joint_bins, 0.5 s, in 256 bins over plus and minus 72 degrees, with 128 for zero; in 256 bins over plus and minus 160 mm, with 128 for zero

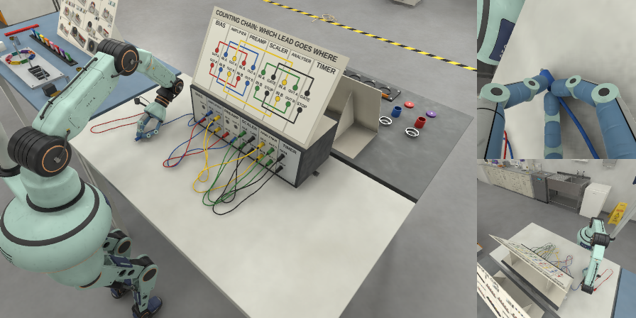R joints -14 58 76 5 95 6, 351 121 14, -83 -10 -54, 54 6 -84, 8, tips 0 -20 147, 8 -2 140, -8 -2 141. Torso joints 280. Base. Camera -142 -852 925, 52 46 -72, 66 -75 0

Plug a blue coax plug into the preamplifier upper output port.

129 105 147 133 118 142 15 128 128 128 128 128 128 128 128 128 128 128 128 128
